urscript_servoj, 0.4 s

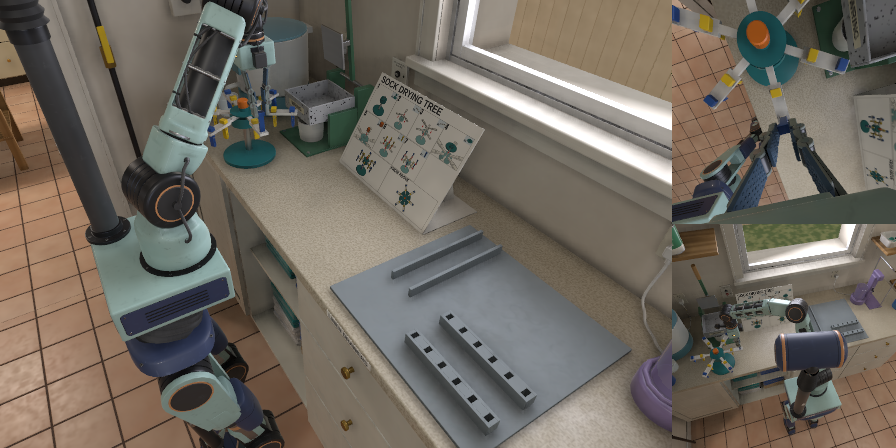R joints -12 34 52 88 -28 71 160, 380 382 228, 0 0 -100, 100 -2 0, 19. Torso joints 431. Base. Camera -50 -762 793, 39 67 -63, 86 -51 0
servoj([-0.2047, 0.5971, 0.9147, 1.5433, -0.4907, 1.2473, 2.7877])
rq_move(220)
set_torso([0.431])
set_base([0.000, 0.000, 0.0000])

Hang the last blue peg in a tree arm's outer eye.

servoj([-0.1957, 0.6084, 0.9289, 1.5512, -0.5063, 1.2407, 2.7991])
rq_move(255)
